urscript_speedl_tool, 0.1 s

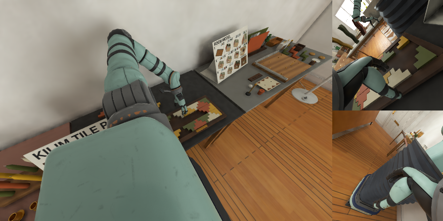R 307 570 -191, 0 100 0, -98 0 -20, 65, tips 13 1 105, 18 78 105, 3 78 105. L 55 575 404, -2 100 0, -58 -1 81, 67, tips 12 1 105, 18 -79 106, 3 -79 106. Base. Head 66 54. Camera 635, -4 82 57, 100 5 0

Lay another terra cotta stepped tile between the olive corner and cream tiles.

speedl(in_tool([0.000, 0.000, 0.000, 0.00, 0.00, 0.00]), a=5) # right
rq_move(51) # right
set_thumb([0.000, 0.000, 0.000]) # right
set_index([0.000, 0.000, 0.000]) # right
set_middle([0.000, 0.000, 0.000]) # right
speedl(in_tool([-0.018, 0.155, -0.003, 0.01, -0.04, -0.77]), a=5) # left
rq_move(46) # left
set_thumb([0.000, 0.000, 0.000]) # left
set_index([0.000, 0.000, 0.000]) # left
set_middle([0.000, 0.000, 0.000]) # left
set_base([0.000, 0.000, 0.00])
set_head([0.00, 0.00])
